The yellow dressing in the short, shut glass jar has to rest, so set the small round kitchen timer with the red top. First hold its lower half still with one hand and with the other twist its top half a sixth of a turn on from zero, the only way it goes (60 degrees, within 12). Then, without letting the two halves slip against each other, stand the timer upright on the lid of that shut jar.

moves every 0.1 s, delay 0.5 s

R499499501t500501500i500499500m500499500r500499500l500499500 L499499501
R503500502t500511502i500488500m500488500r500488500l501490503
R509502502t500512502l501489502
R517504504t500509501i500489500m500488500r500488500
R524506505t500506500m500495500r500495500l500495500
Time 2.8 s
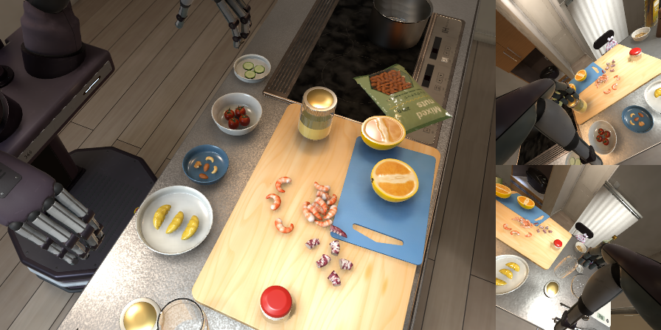C556 R431634318500600499592500460114t515476637i521609641m504609641r487610636l472611618e326571371 L479634427501600499408501540114t515524637i521391641m504391641r487390636l472389618e393570508

R529508507499500499500t500502500i500499500m500500499r500496500l500496500
R533510508t500510501i500496500m500498500
R537511508t500502500i500500499m500499500
R541511506t500507501i500497500m500497500
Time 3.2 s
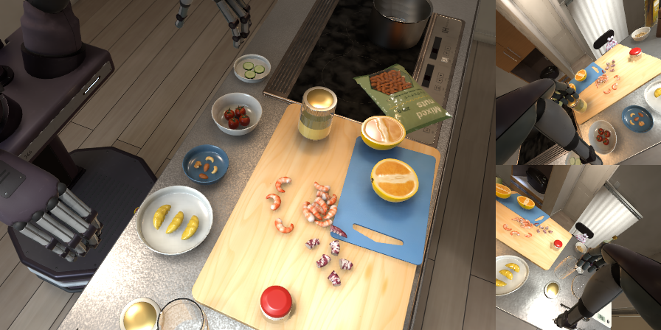C556 R432634318500600499592500460097t515487639i521598641m504598641r487599636l473600621e327571371 L479634427501600499408501540114t515524637i521391641m504391641r487390636l472389618e393570508

R544513505500500499500t500496499i500499500
R547514504499500498500i500499500m500499500
R550515504
R552516502499500498500
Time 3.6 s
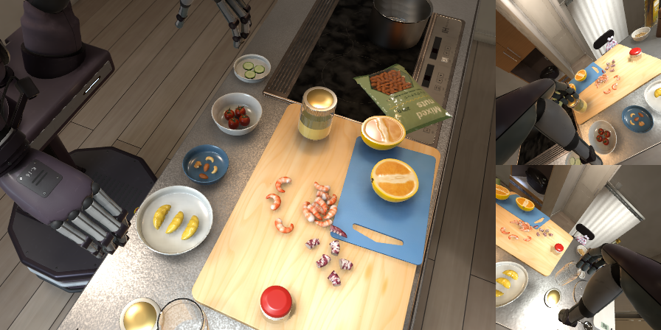C556 R443637321500600499592499460085t515494640i521593641m504595640r488594636l473596621e334572369 L479634427501600499408501540114t515524637i521391641m504391641r487390636l472389618e393570508

R554518499
R554520496499500498500
R554522493
R554524490499500498500
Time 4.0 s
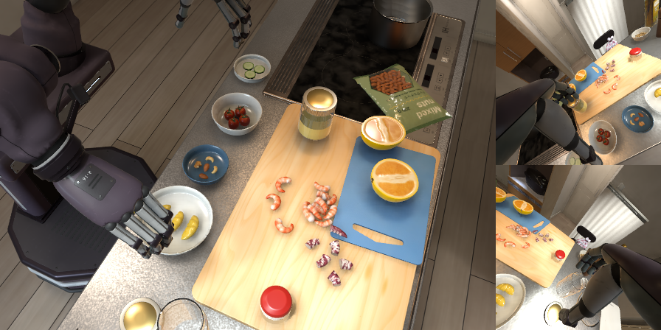C556 R458642322501600498592498460086t515492639i521592640m504593640r488594636l473596621e346574366 L479634427501600499408501540114t515524637i521391641m504391641r487390636l472389618e393570508

R552527488
R549530487499500498500
R544533487
R539535487499500498500
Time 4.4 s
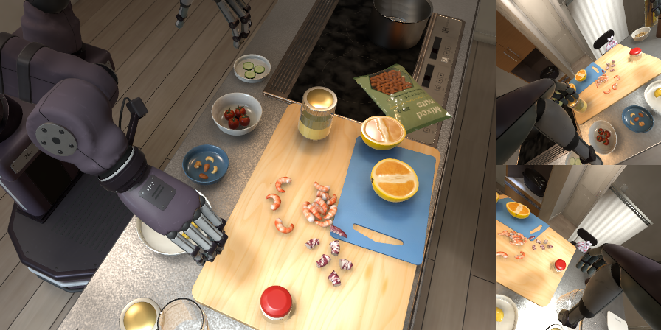C556 R474648322502600498592497460087t515491639i521592640m504593640r488594636l473596621e363580364 L479634427501600499408501540114t515524637i521391641m504391641r487390636l472389618e392570508

R534537488499500498500
R529538488
R523538489499500498500
R517538491
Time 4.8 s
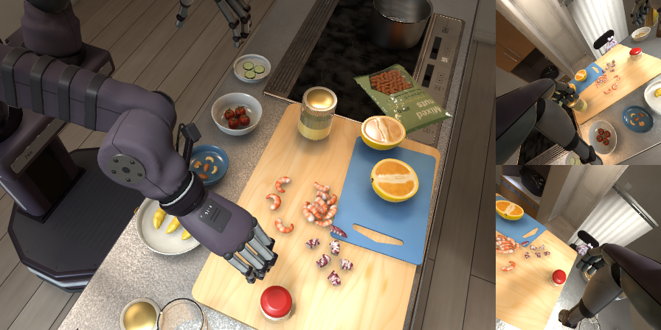C556 R495658318503600497592496460087t515491639i521592640m504593640r488594636l473596621e381592362 L479634427501600499408501540114t515524637i521391641m504391641r487390636l472389618e392570508

R514536494
R511533495
R509529496
R507523497500501498500
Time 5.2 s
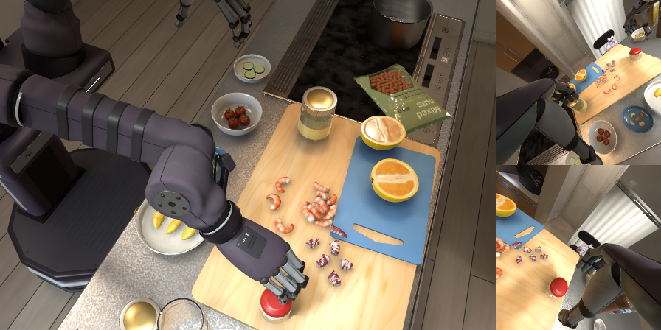C556 R507671314504600497592495460087t515491639i521592640m504593640r488594636l473596621e394607360 L479634427501600499408501540114t515524637i521391641m504391641r487390636l472389618e392570508

R504515498
R501507499
hold
R499500501
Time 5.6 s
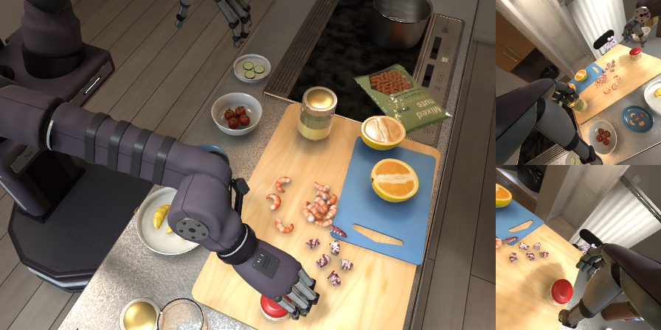C556 R512682312505600496592494460087t515491639i521592640m504593640r488594636l473596621e400618360 L479634427501600499408501540114t515524637i521391641m504391641r487390636l472389618e392570508

hold
hold
hold
hold
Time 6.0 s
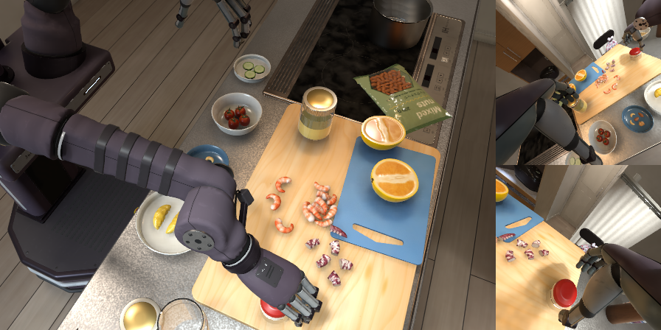C556 R514689311507600497591492460087t515491639i521592640m504593640r488594636l473596621e402623359 L479634427501600499408501540114t515524637i521391641m504391641r487390636l472389618e392570508

R498498501
hold
R498497501
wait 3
R499502501500499501500
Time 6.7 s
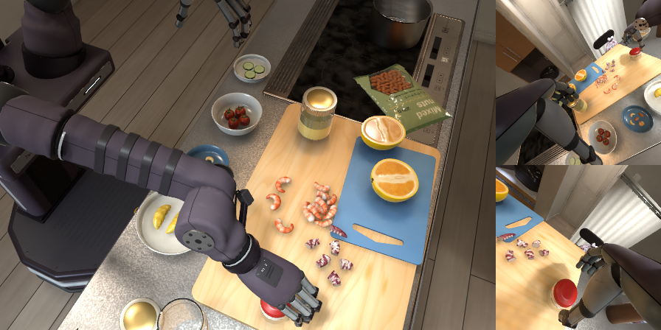C556 R514689311507600496591492460087t515491639i521592640m504593640r488594636l473596621e402623359 L479634427501600499408501540114t515524637i521391641m504391641r487390636l472389618e392570508

R499505500
R499510499500500502500
R499512499
R499515500500500502500
R499516500501499502500
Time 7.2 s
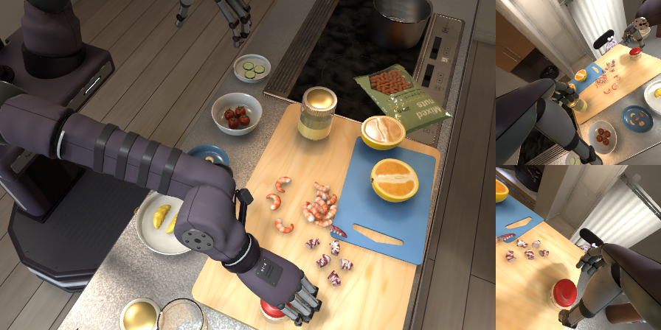C556 R514689311507600496591492460087t515491639i521592640m504593640r488594636l473596621e402622359 L479634427501600499408501540114t515524637i521391641m504391641r487390636l472389618e392570508

R499516500501499502500
R499515499501500502500
R499512499
R499509500500500501500
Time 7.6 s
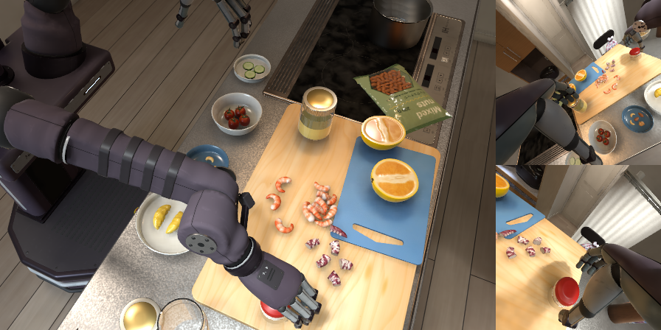C556 R514692311505600497591494460087t515491639i521592640m504593640r488594636l473596621e403625359 L479634427501600499408501540114t515524637i521391641m504391641r487390636l472389618e392570508

R499506500
hold
hold
hold
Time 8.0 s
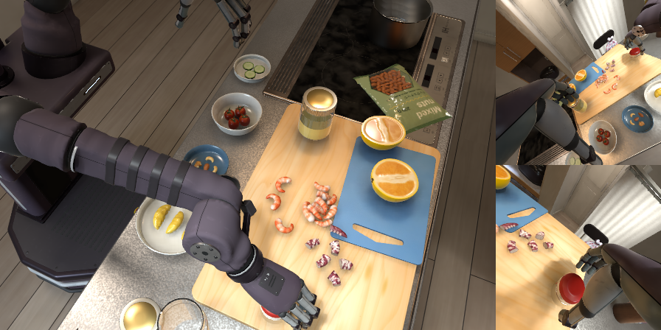C556 R514698310502600498592497460087t515491639i521592640m504593640r488594636l473596621e405630359 L479634427501600499408501540114t515524637i521391641m504391641r487390636l472389618e392570508

Rt500508500i500493500m500494500r500494500l500494500
Rt500514500i500487500m500488500r500488500l500488500
Rt500513500i500487500m500488500r500488500l500488500
Rt500510500i500489500m500488500r500488500l500489500
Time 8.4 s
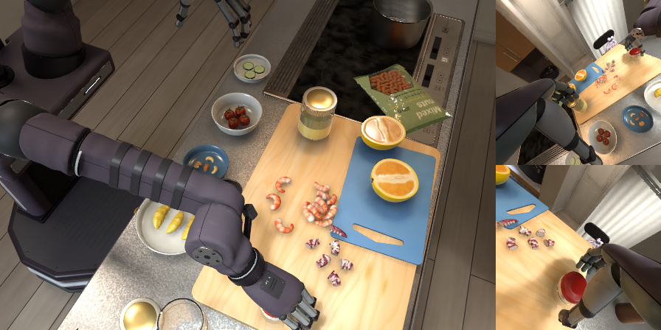C556 R514700310502600498592498461087t515491639i521592640m504593640r488594636l473596621e406633359 L479634427501600499408501540114t515524637i521391641m504391641r487390636l472389618e392570508

Rt500503501i500499500m500501500r500495500l500496500
Rt500509501i500497500m500501500
Rt501517499i500493499m500500499
Rt501518498i499491498m500496499
Rt501519498i499486498m500493499r500496500l500496500
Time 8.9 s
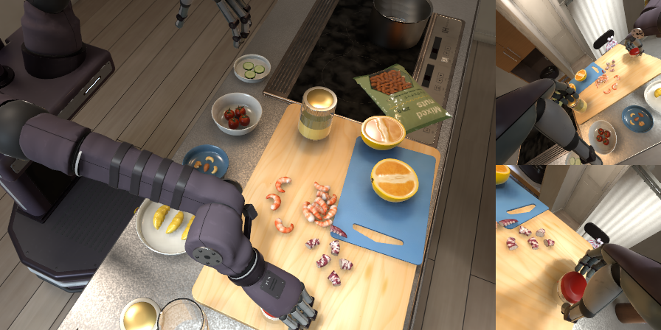C556 R514700310502600498592498461063t515503639i521581640m504582640r488583636l473584621e406633359 L479634427501600499408501540114t515524637i521391641m504391641r487390636l472389618e392570508

Ri499485497
Rm500493499
hold
hold
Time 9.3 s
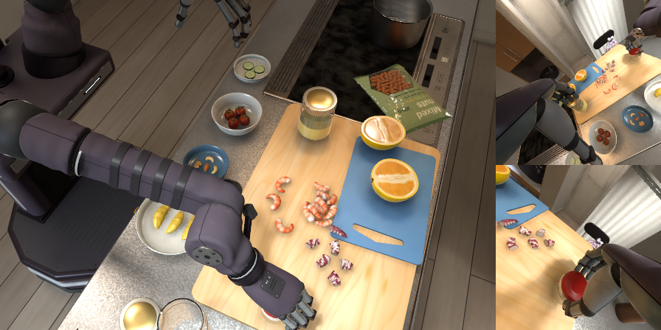C556 R514700310502600498592498461057t515508640i521579641m504580640r488578636l473580621e406633359 L479634427501600499408501540114t515524637i521391641m504391641r487390636l472389618e392570508

R498499501
hold
hold
Le498498495
hold
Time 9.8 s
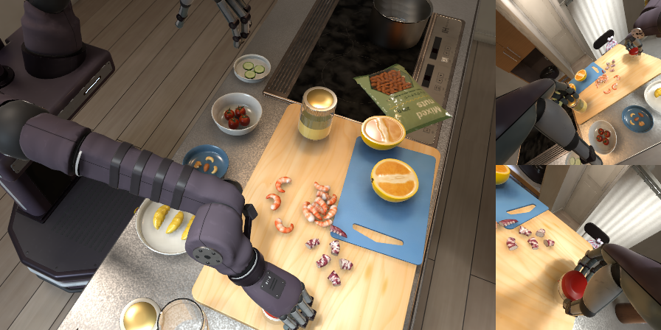C556 R514700310502600498592498461055t515509640i521579640m504579640r488574636l473576621e406633359 L479634427501600499408501540114t515524637i521391641m504391641r487390636l472389618e392570508

hold
Le497499494
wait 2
Le497498494
hold
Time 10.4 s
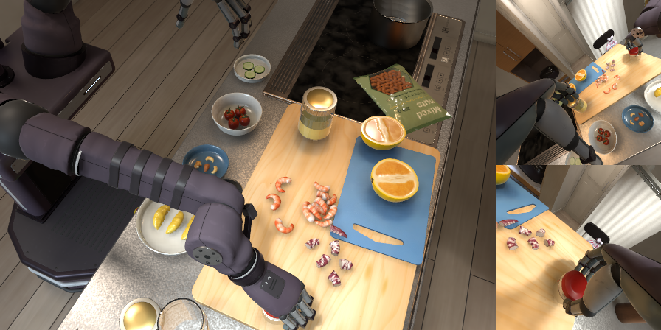C556 R514700310502600498592498461055t515509640i521579640m504579640r488574636l473576621e406633359 L479634427501600499408501540114t515524637i521391641m504391641r487390636l472389618e392570507

Le496497492
hold
Le495498492
hold
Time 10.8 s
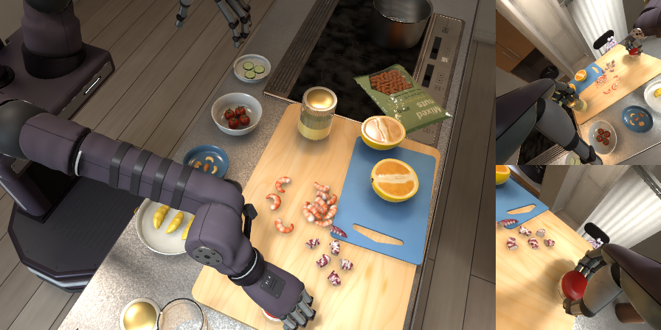C556 R514700310502600498592498461055t515509640i521579640m504579640r488574636l473576621e406633359 L479634427501600499408501540114t515524637i521391641m504391641r487390636l472389618e391569506

Le494498491
hold
Le493497489
Le492497487
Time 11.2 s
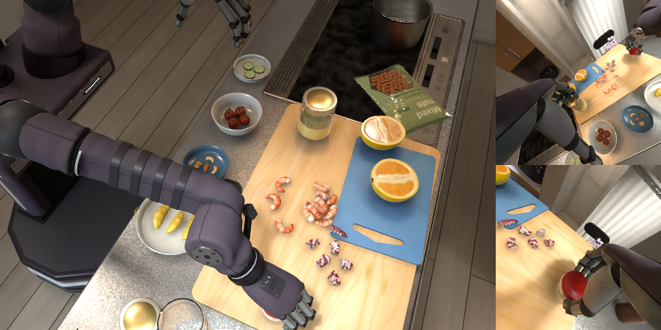C556 R514700310502600498592498461055t515509640i521579640m504579640r488574636l473576621e406633359 L479634427501600499408501540114t515524637i521391641m504391641r487390636l472389618e389569505

Le490496485
Le489496484
Le488496482
R499497501 L499500500499500500500t500490502i500512500m500512500r500512500l501509503
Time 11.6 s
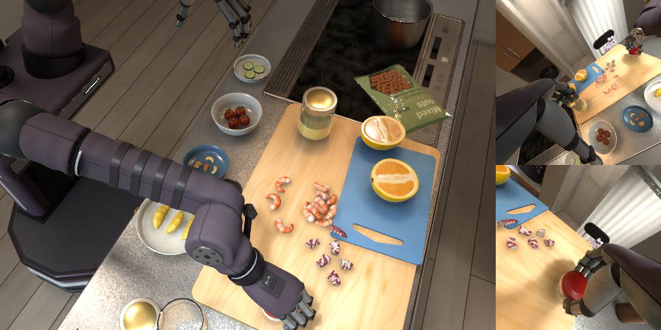C556 R514700310502600498592498461055t515509640i521579640m504579640r488574636l473576621e406633359 L479634427501600499408501540114t515524637i521391641m504391641r487390636l472389618e388568503

R498494502 L500501500497499500500t500489502l501510503e494498490
R498490502500500500500 L500504500495498500500i500511500m500512500r500512500
R498485502 L500506500494497500500t500495500i500505500r500505500l500504500
R498482502 L500507498492497500500t500492501m500502500l500503499
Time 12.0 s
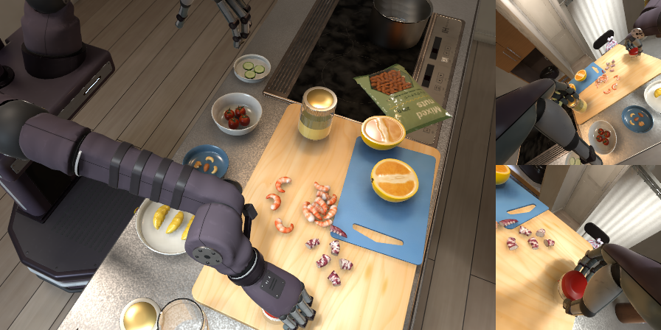C556 R514700310502600498592498461055t515509640i521579640m504579640r488574636l473576621e406633359 L479634427501600499408501540114t515524637i521391641m504391641r487390636l472389618e385567499

R498479502 L501508498491497500500t500498500i500501500
R497478504500499500500 L501509498490496500500
R497476506500498500500 L501510498489496500500
R497476508500497500500 L502512498488495500500
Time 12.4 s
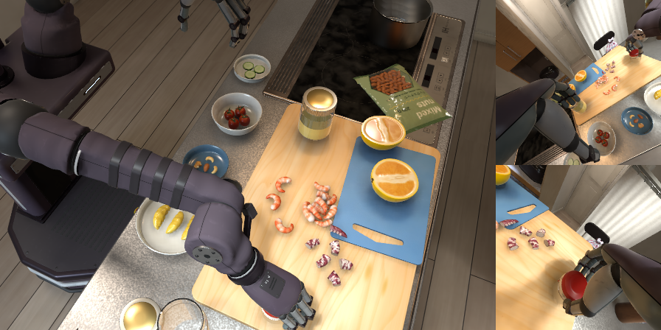C556 R514699310501600498592498461055t515509640i521579640m504579640r488574636l473576621e406632359 L479634427501600496408502539096t515514639i521403641m504403641r488402636l473399621e382566496

R497476509500496500500 L502513497487495500500
R497477511500494500500 L503513496486494500500
R497475513500494500500 L502514496485494500500m500501500
R496474515500493500500t500519497i499486498 L502514495484494500500
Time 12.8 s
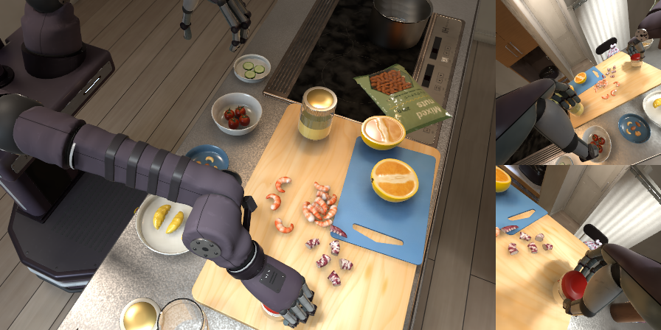C556 R514693311501600498592498461055t515509640i521579640m504579640r488574636l473576621e405629360 L480637425501599487407506535090t515510640i521405641m504405641r488405636l473402620e382566497

R497473517500493500500 L503514495484494500500
R496475519500493500500 L504514494483494500500
R496475521500493500500 L504515494483493501500
R495477524501493500500 L503515493482493501500
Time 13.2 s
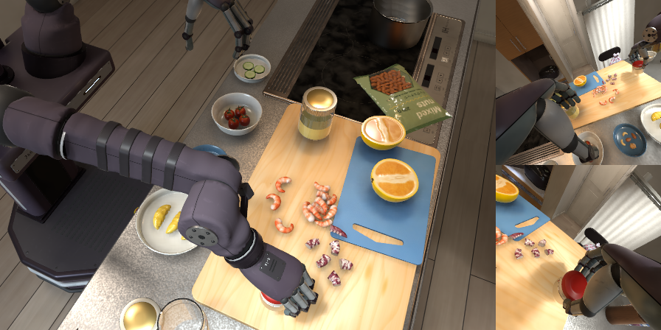C556 R513686313501600498594498465055t515509640i521579640m504579640r488574636l473576621e403624360 L481642423502596472405510528090t515511640i521405641m504405641r488405636l473402620e382566497

R494478526501493500500 L502515492482493500500
R494480527500492500500 L502515491482493500500
R494482528500492500500 L503514490482493500500
R494482528500492500500e489485501 L504513490482493500500
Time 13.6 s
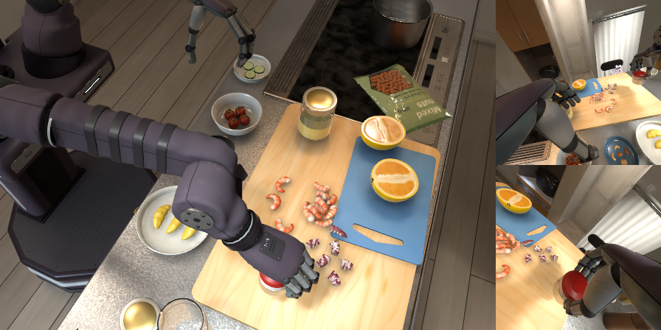C556 R512677318502600498596498473055t514509640i521579641m504579640r488574636l473576621e401618360 L483647420505589455403515519090t515511640i521405641m504406641r488405636l473402620e381566493

R494482530500493500500e490486501 L504512489482493500500
R494483530500493500500e490486502 L504512488482493500500
R494485531500492500500 L504512487482493501500
R493487531500492500500 L504512487482493501500
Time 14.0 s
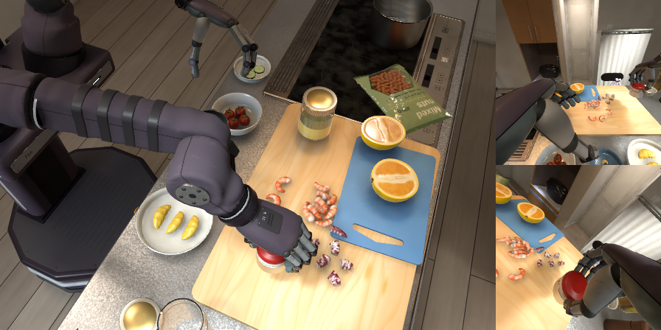C556 R511670326502600498598498481055t514509640i521579641m504579640r488574636l473576621e397611361 L485652416509578438402517508090t515511640i521405641m504406641r488405636l473402620e383566487

R492490531500492500500 L504512486482493501500
R491490531501493500500 L504512486483493500500e517515463
R492490531501493500500 L504511486483494500500e516516463
R492490530500493500500 L503510486483494500500
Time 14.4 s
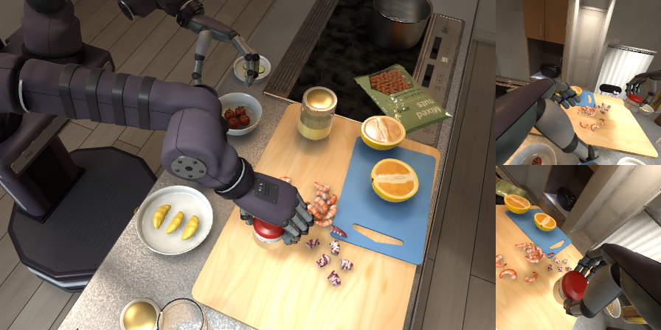C556 R509665336502600498599498490055t514509640i521579641m504579640r488574636l473576621e393605362 L487656412514563424402518496090t515511640i521405641m504406641r488405636l473402620e388568478

R493491530500493500500 L503509486484494500500
R492493530500494501500 L503508486484494500500
R492495528500494501500 L503507486485494500500
R492496526500494500500t502519497m501494499 L503507487486494501500
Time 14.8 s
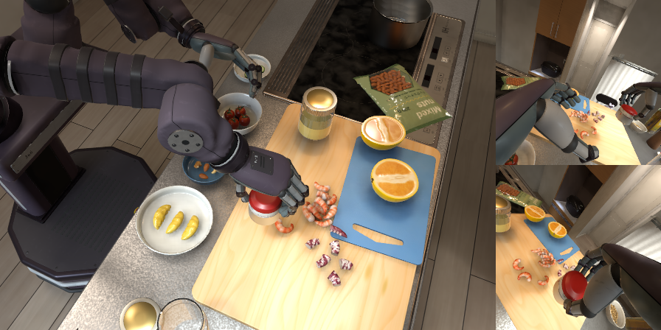C556 R507662345502600498600498498055t514509640i521579641m504579640r488574636l473576621e389600363 L488659407520548415402515486090t515511640i521405641m504406641r488405636l473402620e394572468

R494495525500494500500 L503507487487495501500
R494494524500495500500 L503506487488496500500e515516484
R495495523500495500500 L503506488489496500500
R495497520500496500500 L503504490489496500500
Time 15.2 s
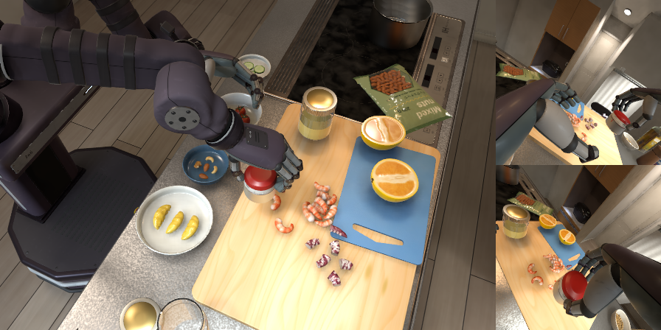C556 R505659356503600499600497507055t514509640i521579641m504579640r488574636l473576621e386596364 L491662401527529408404512475090t515511640i521405641m504406641r488405636l473402620e399578457

R495497518500496500500 L502504491491496500500
R495496515500497500500 L502503492492497500500
R496496513500497500500 L501503494493497500500
R497497510 L500502496
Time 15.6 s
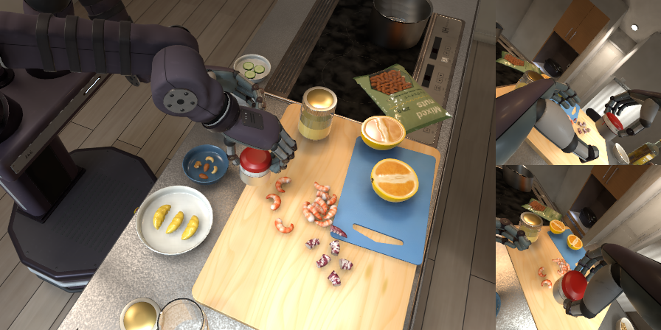C556 R502658365502600499599498514055t515509640i521579641m504579640r488574636l473576621e384593366 L492664396533514407406507468090t515511640i521405641m504406641r488405636l473402620e403583450

L499501498497499500500
hold
hold
hold
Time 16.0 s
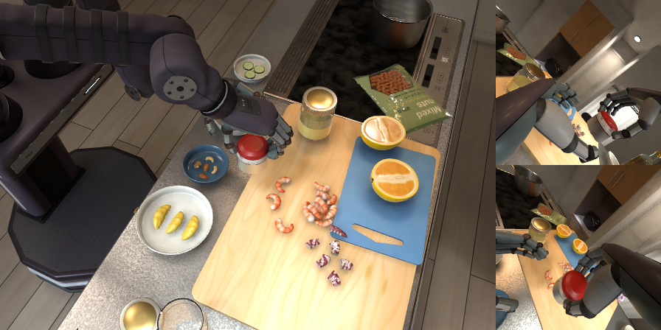C556 R501657371502600499598498519055t515509640i521579641m504579640r488574636l473576621e383591367 L494665393537504407407503463090t515511640i521405641m504406641r488405636l473402620e407588446

hold
hold
L499498501
hold
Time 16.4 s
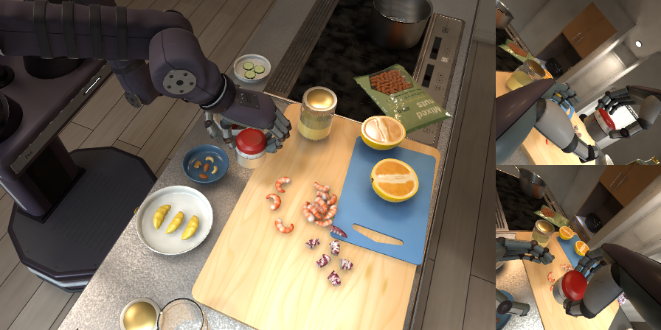C556 R500657373502600499598498520055t515509640i521579641m504579640r488574636l473576621e383591367 L494666391539499408408501461090t515511640i521405641m504406641r488405636l473402620e408589444

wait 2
L501499498
L502499495
L504498490
L505498487
L506497484
L507497482
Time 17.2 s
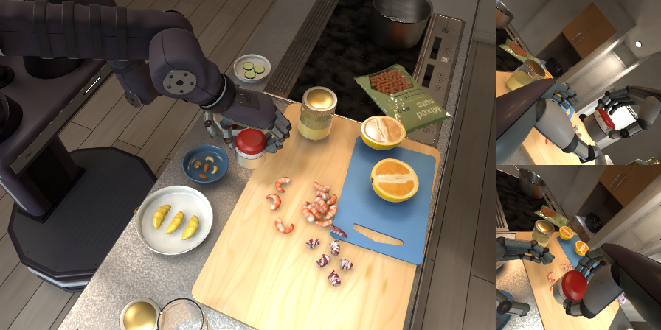C556 R500657373502600499598498520055t515509640i521579641m504579640r488574636l473576621e383591367 L494666391539499408408501461090t515511640i521405641m504406641r488405636l473402620e408589444

L507497482
L507498482
L506498483
Rt503519498i499486497 L505498484
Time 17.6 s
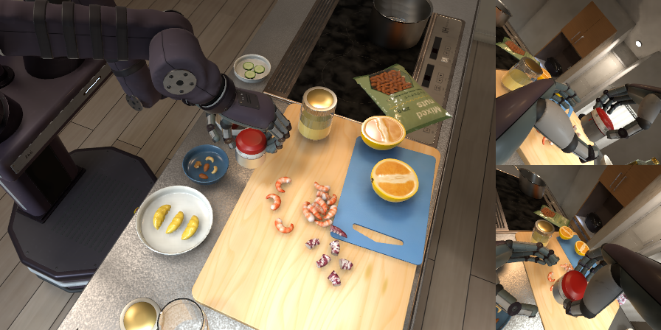C556 R500657373502600499598498520055t515509640i521579641m504579640r488574636l473576621e383591367 L495665389539499408408501461090t515511640i521405641m504406641r488405636l473402620e408590443

L505498486e499506492
L504499490e499506492
L502499494
hold
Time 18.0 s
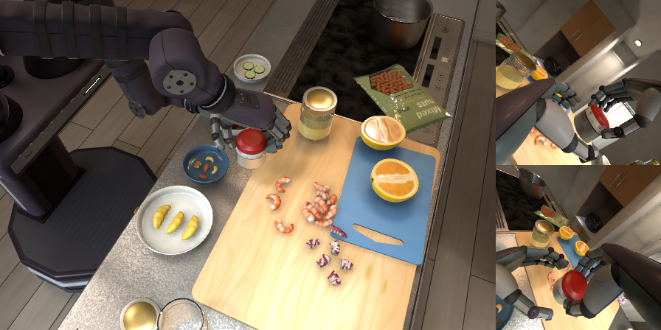C556 R500657373502600499598498520055t515509640i521579641m504579640r488574636l473576621e383591367 L499665381539499408408501461090t515511640i521405641m504406641r488405636l473402620e408592441

Rt500519498m500495499
hold
hold
Lr500488499l500504502
